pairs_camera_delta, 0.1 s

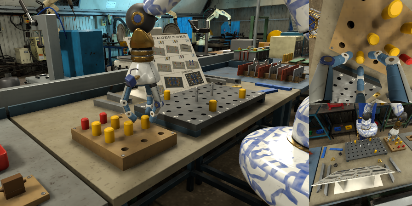R -27 33 675, 3 96 29, -70 -19 69, 44, tips 0 -30 147, 26 15 147, -26 15 147. Base. Camera 298, -2 -96 -29

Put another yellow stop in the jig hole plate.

position x=+1 y=+13 z=+5 rotation rx=+0.0 ry=-0.1 rz=+0.2 grip=+1 thumb thumb_x=+0 thumb_y=+0 thumb_z=+0 index index_x=+0 index_y=+0 index_z=+0 middle middle_x=+0 middle_y=+0 middle_z=+0
